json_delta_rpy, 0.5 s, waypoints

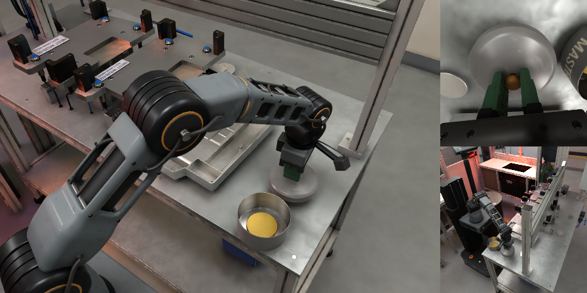R 571 -187 69, -2 0 -100, -99 -11 2, 20. Camera 0 -375 750, 57 40 -72, 57 -82 0

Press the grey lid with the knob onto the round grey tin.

{"arm": {"position": {"x": -70.4, "y": 0.2, "z": 56.7}, "rotation": {"roll": 0.0, "pitch": 0.1, "yaw": 0.0}, "grip": 0.00}}
